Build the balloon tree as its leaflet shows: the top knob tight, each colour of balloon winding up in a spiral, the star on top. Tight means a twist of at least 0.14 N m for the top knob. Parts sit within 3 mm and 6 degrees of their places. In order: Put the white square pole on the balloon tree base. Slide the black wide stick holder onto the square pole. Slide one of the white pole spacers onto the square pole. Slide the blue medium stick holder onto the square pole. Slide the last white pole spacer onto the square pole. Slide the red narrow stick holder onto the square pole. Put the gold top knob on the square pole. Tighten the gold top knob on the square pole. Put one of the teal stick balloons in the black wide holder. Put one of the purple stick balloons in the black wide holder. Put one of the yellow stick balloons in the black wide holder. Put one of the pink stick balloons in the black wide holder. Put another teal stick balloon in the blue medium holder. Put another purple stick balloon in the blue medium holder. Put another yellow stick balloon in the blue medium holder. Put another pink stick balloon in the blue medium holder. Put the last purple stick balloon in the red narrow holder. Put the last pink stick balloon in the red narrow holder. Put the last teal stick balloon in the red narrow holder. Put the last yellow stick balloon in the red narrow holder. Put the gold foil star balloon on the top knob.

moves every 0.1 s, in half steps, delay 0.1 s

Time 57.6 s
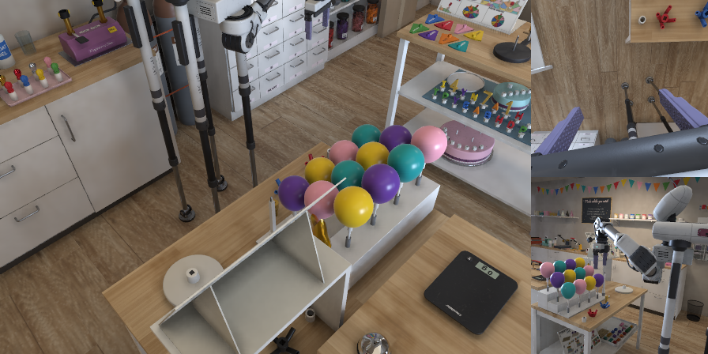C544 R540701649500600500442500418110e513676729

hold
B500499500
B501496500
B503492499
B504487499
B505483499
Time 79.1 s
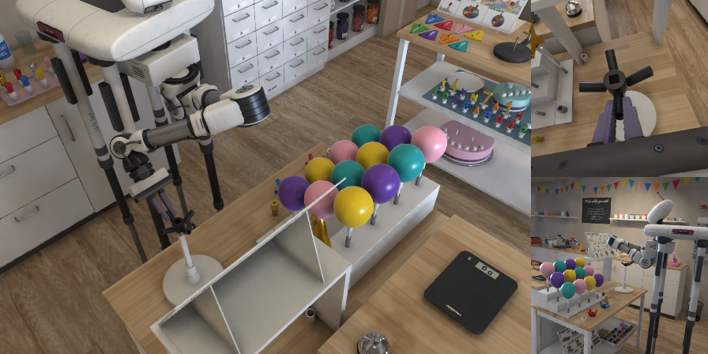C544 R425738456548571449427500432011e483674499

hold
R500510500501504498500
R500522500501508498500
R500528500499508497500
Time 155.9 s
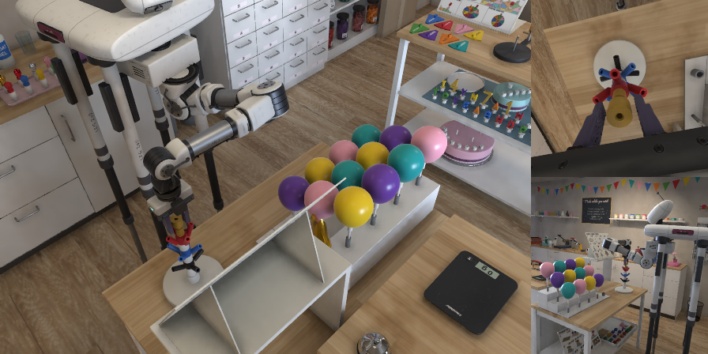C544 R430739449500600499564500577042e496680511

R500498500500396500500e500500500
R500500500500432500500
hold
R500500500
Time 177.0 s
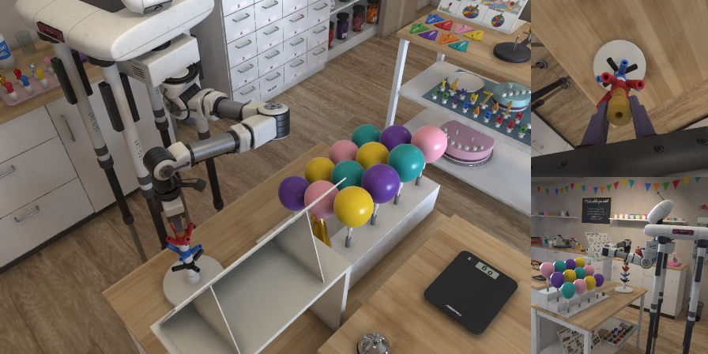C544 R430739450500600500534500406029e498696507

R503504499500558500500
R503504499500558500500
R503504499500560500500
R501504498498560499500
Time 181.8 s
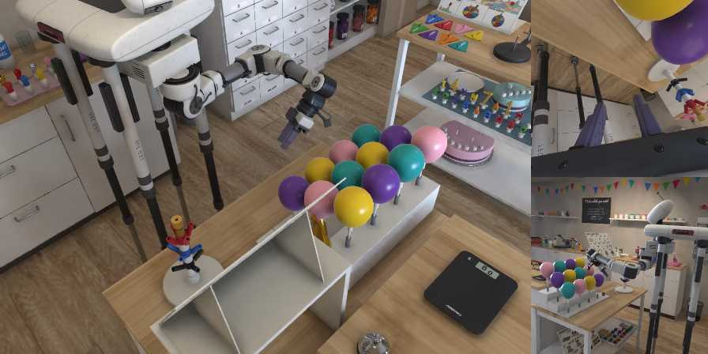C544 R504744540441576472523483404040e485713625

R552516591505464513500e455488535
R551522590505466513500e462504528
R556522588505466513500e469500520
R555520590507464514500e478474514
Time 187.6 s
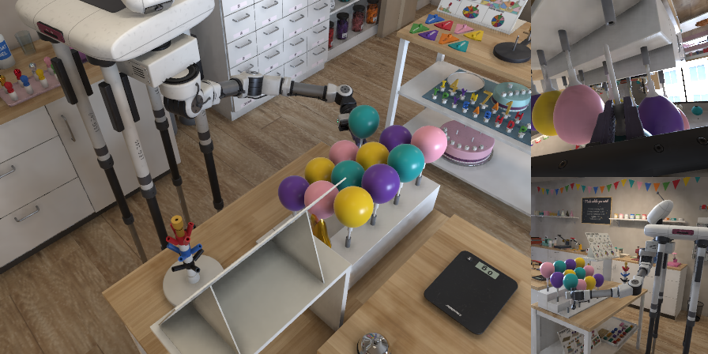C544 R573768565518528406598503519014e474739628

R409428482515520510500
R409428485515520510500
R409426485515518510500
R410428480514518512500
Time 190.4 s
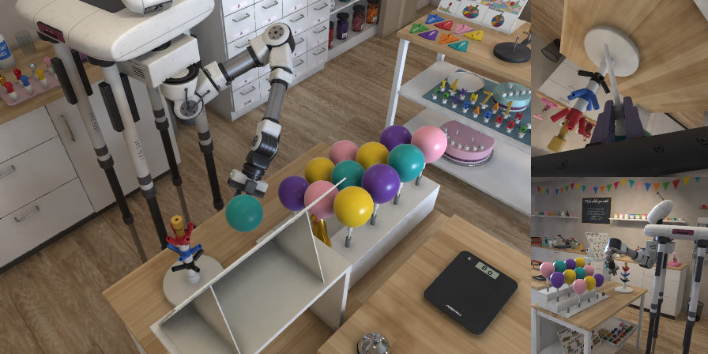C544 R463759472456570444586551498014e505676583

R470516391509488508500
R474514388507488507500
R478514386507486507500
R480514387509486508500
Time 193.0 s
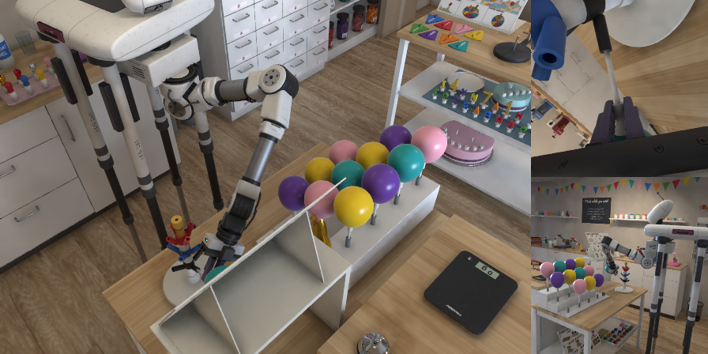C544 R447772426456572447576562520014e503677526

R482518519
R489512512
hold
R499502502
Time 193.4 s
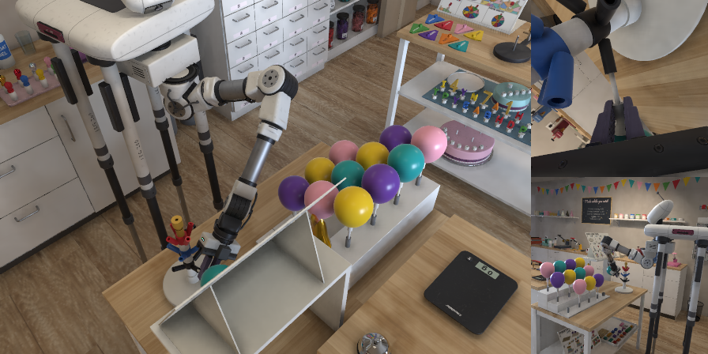C544 R444775430455572448575563521014e502677525

hold
R499502502500500500526
hold
hold
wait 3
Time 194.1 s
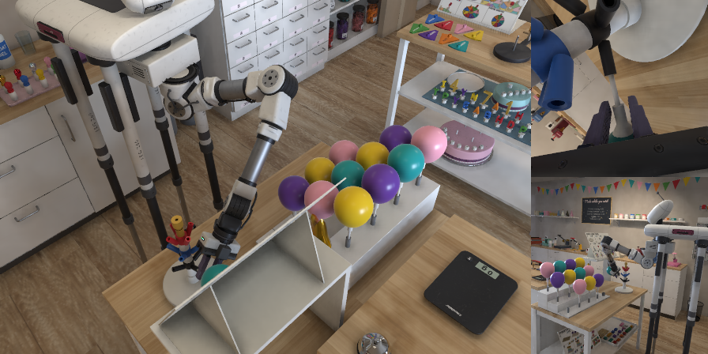C544 R444775431455572447575563522033e502677525

R503496502
R514478514
R526456530500500500540
R536440536501500498540
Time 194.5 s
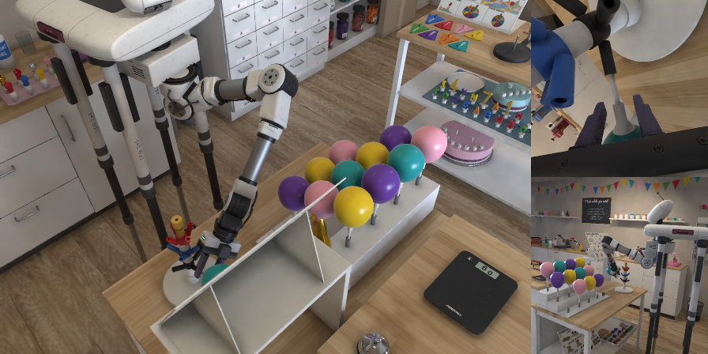C544 R445774432455572447575563521040e503676527

R540436537502504497540
R549442545502512489540e520500588
R559450556501522481540e526522597
R566452564500526476539e526534602
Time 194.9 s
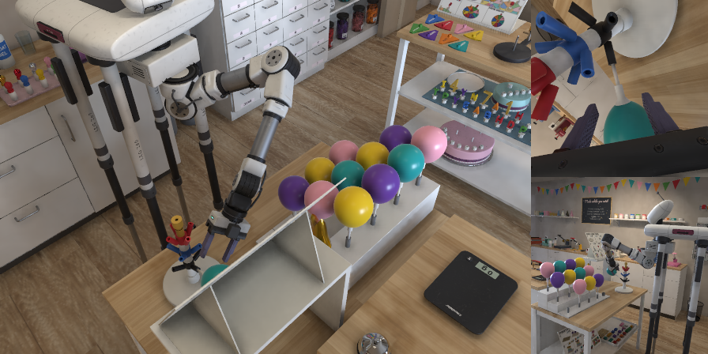C544 R453761440456574450578559519071e505672543

R567454565501528474500e523544595
R569456566503528473500e518550587
R570456564503528473500e506526574
R570456564502528472500e492498565
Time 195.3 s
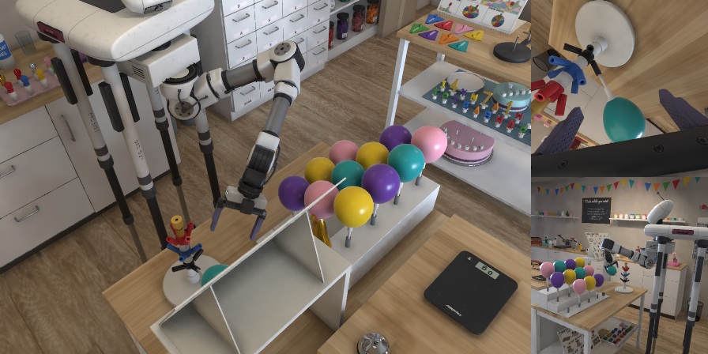C544 R467751454462582458590544503110e510679563

R566456564502530472500e491500559
R567458562503530473500e495514554
R571460563503530473500e493510550
R573462564502530475500e485494550
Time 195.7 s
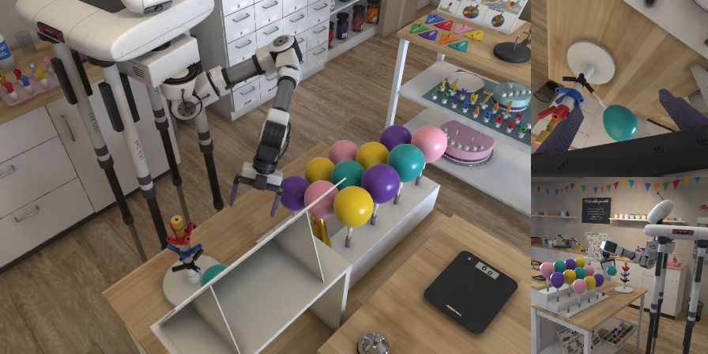C544 R482742467471590466596525485110e508681577

R573462564502530475500
R573464564505530475500
R576468563507530476500
R578470563506530477500
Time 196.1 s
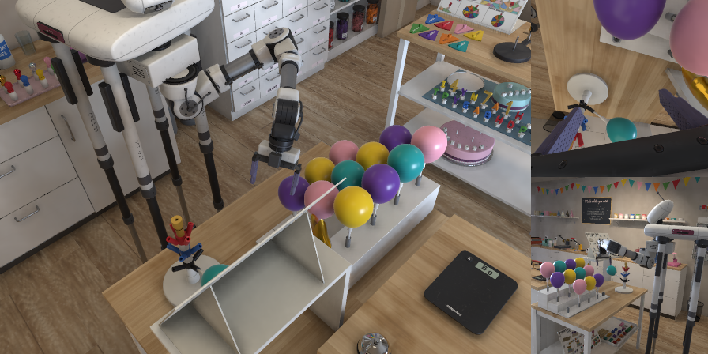C544 R497734481482595473593508465110e505679587

R577472561506530477500
R576472563506532477500
R577472561506532477500
R578474563506530477500
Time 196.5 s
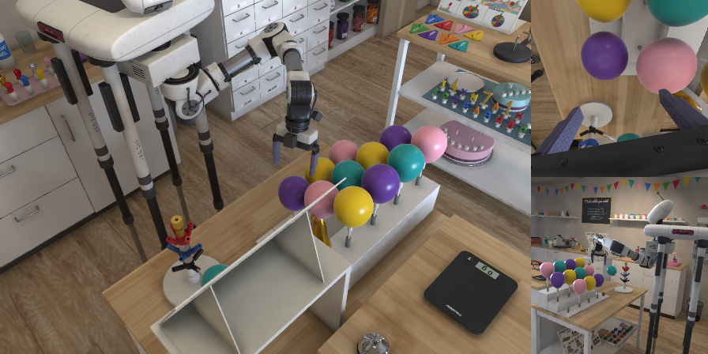C544 R513727495493598479583495445110e501678595

R580476561507530476500
R581482562508530477500
R581486559509532480500
R585494557509532480500
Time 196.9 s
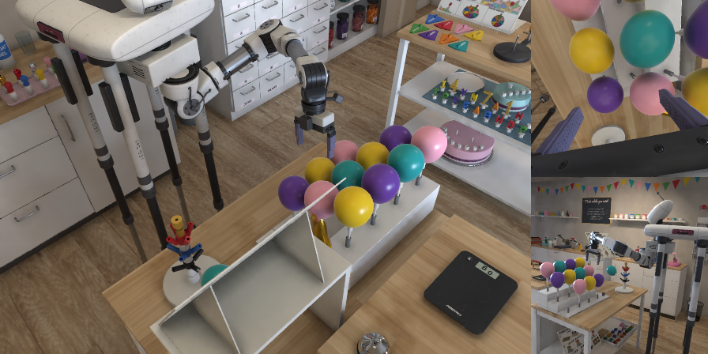C544 R530722508505599484567485427110e498679601

R586500555510530478500
R586508555512530479500
R588514555513530480500
R590518553515530481500
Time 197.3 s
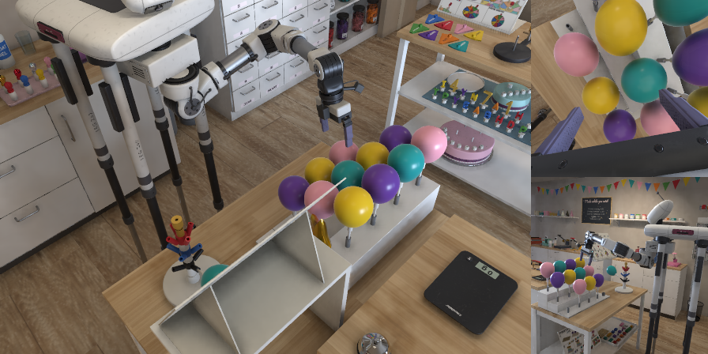C544 R547722520516598489546482413110e497681605

R591520552516530480500
R591522552516530480500
R592522553516530480500
R593524551515530481500
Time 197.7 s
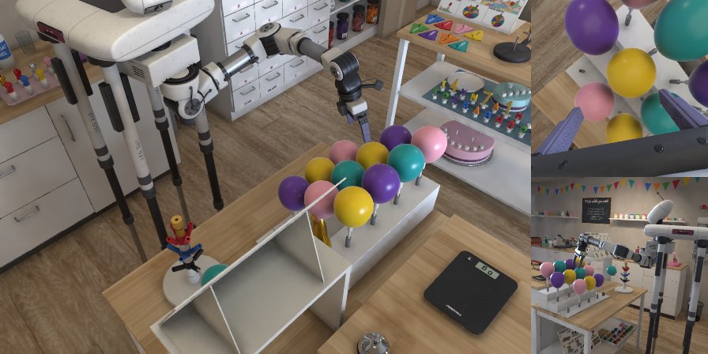C544 R566726531528596495524488404110e497684606

R590524549515530481500
R586528541514526483500
R577528533512520486500
R549518516506510492500
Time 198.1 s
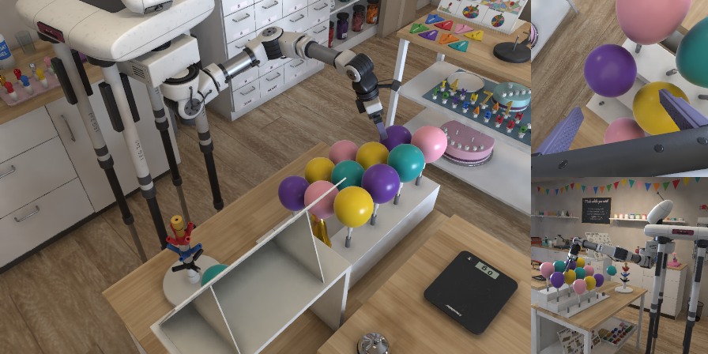C544 R585731542538592498502497400110e499688605

hold
R501500498
hold
R501504498
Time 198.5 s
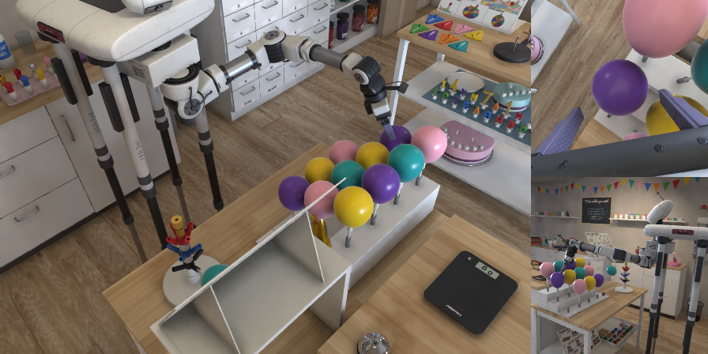C544 R591734544541591499497500400110e500690604

R511520498
R521538497497502501500
R523546498
R520542499
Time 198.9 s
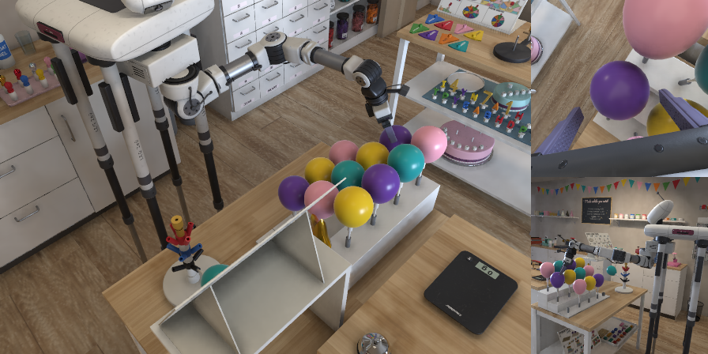C544 R594737544541591498497499400110e501692603

R517536500
R517536500
R517536500
R514532500
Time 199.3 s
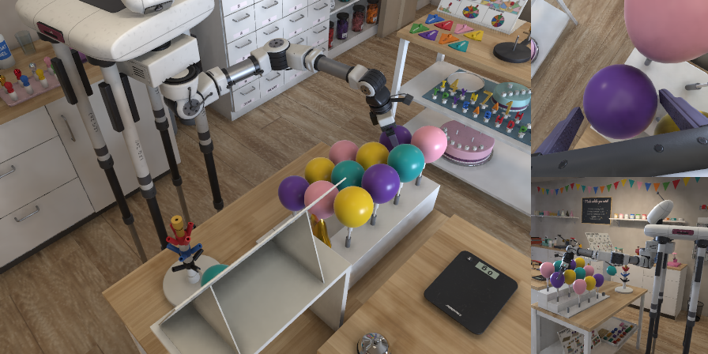C544 R598746544541591497497499400110e503697602

R513526499
R508522498
R506512499
R502504501
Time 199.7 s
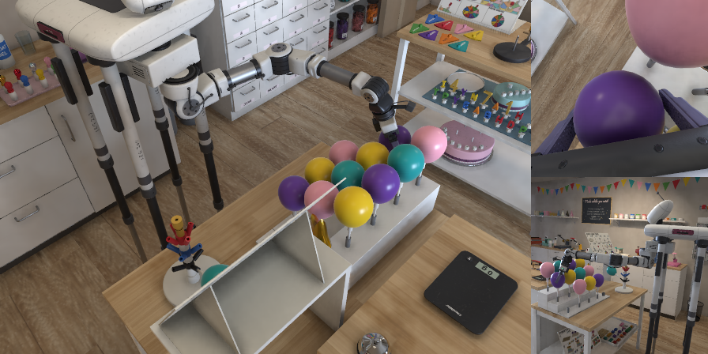C544 R600752543541591497497499400110e504700600

hold
R500500500500500500494
R500500500
hold
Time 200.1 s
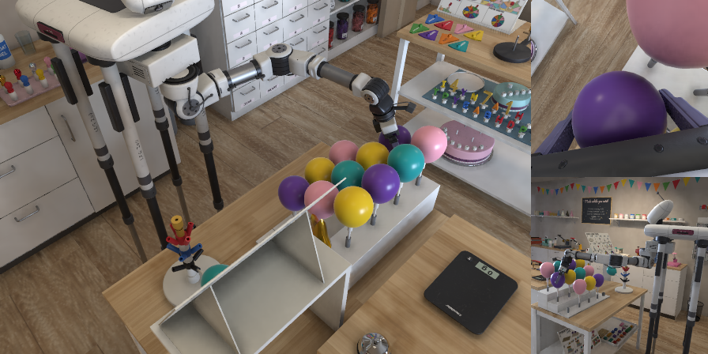C544 R601752543541591497497499400110e504700600

R500500500500500500494
hold
R500500500
R500496500
R500474500
R500448500
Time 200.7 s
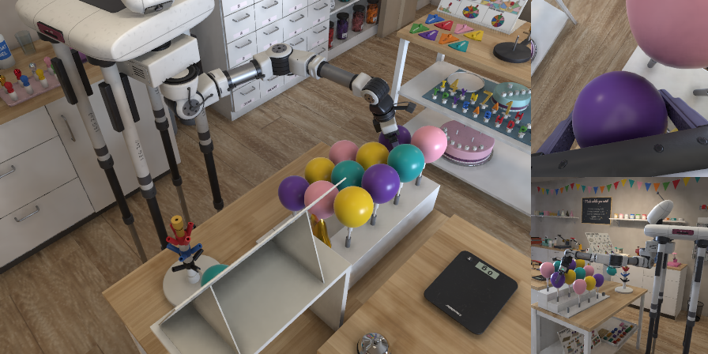C544 R601752543541591497497499400106e504700600

R500434500
R500438500
R500460500
hold
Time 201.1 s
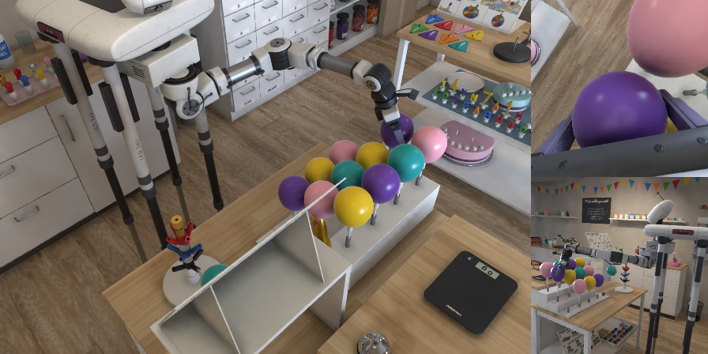C544 R601739543541591497497499400106e504694599

hold
hold
R491464506
R479428513
R457412507501502503500
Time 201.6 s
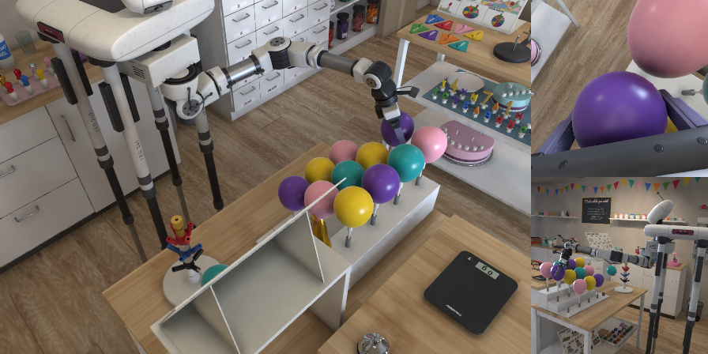C544 R600736544541591497497499400106e503692599

R436422495500504507500
R422428483499506509500
R411430481498508511500
R405432480498508511500
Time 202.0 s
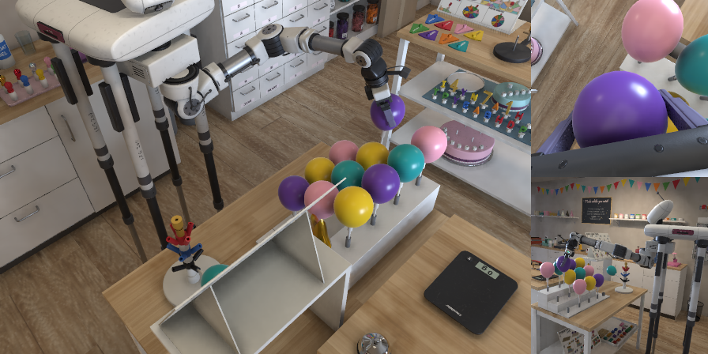C544 R588719543538592496494498400106e498683603

R404432481497508512500
R404432481497508512500
R404432481498508511500
R402436480498508511500
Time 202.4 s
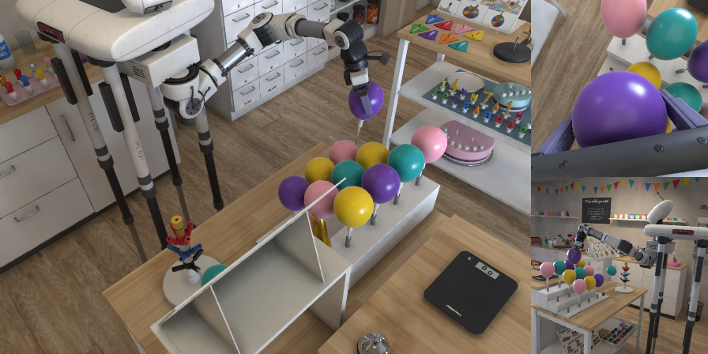C544 R568705539531595492489495401106e492675608

R403442476498510511500e487490508
R404454474499510509500e498506506
R404466471503512507500e498500503
R401476467504514505500e491488503
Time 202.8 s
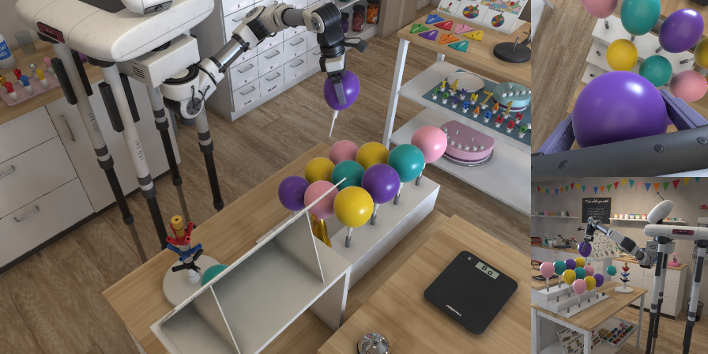C544 R548693534525596489482494402106e488672610

R399484463505516503500e498494499
R399498461506518502500e505502496
R398512455504518501500e506498492
R397522452507520500500e503490488
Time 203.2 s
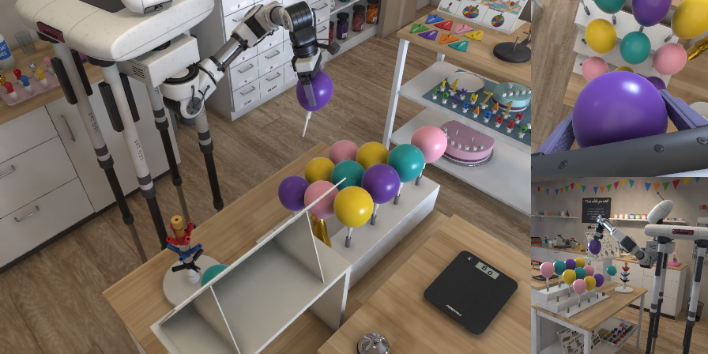C544 R527689527523597490472497404106e487671610

R397524452508522498500e510490478
R397524452508522498500e521496468
R398524451508522498500
R398526451508522498500
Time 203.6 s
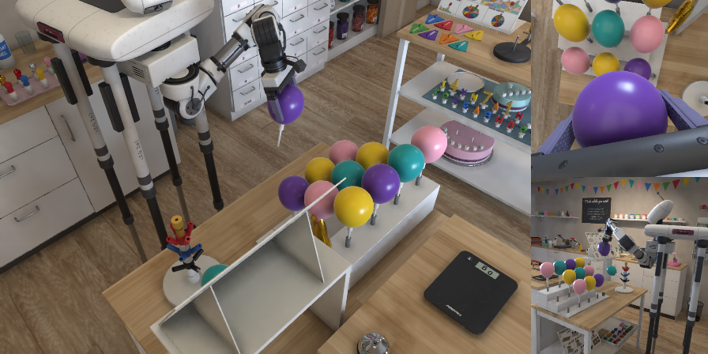C544 R506694517523597492458503409106e489669606

R397526452508520496500
R397526452508520496500
R398526451508522498500e529482418
R398526451508522498500e544498395
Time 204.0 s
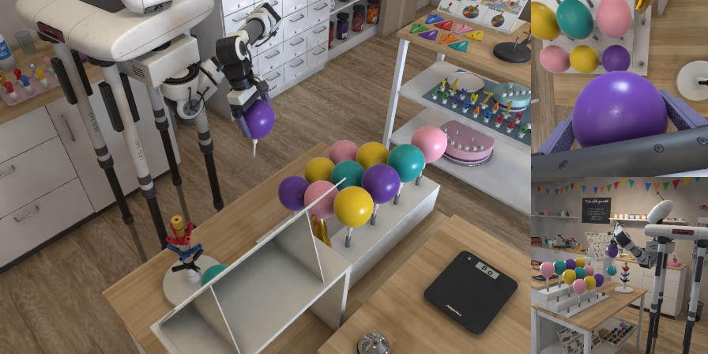C544 R485699507526597495445510417106e492662595

R398528451508522498500e540500380
R397526450508522498500e530496366
R397526450508522498500e520498356
R398526451507520497500e506498352
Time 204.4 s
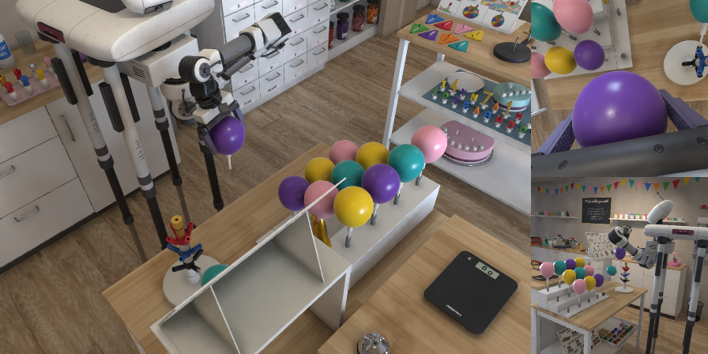C544 R464704497527596497433516428106e500661571

R398528451508520496500e493504346
R397526452509522497500e479512341
R398526451509522497500e465512348
R405530448509522497500e449504364
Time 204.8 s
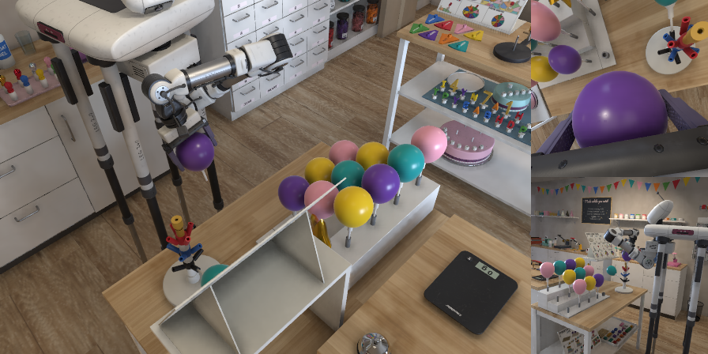C544 R442710486529596499423523440106e499662538

R413532446511524498500e445524367
R419536441514524497500e441530376
R425542435515526496500e431526391
R433544431516526494500
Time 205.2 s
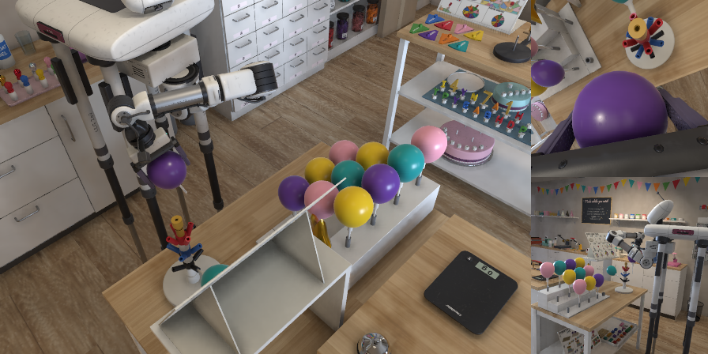C544 R423717475532595503415530456106e487665510

R442548429519528496500
R452554422522528496500e428528425
R458558416523530494500e423528431
R461558415523530494500e422542433
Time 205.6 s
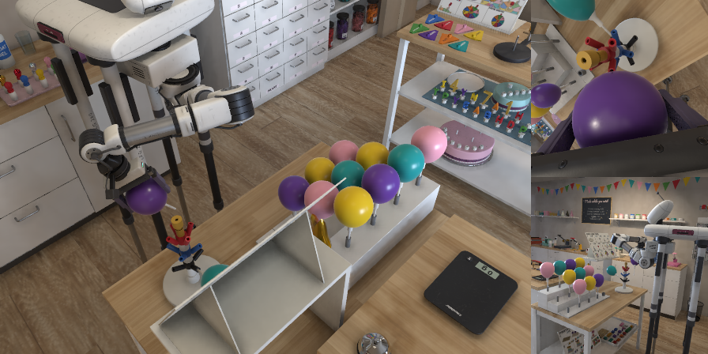C544 R411727460537592510410538478106e471671491

R462560417523530494500e419548438
R463562415524530492500e407530449
R463560415524532492500e398528455
R462556414523532494500e393530462
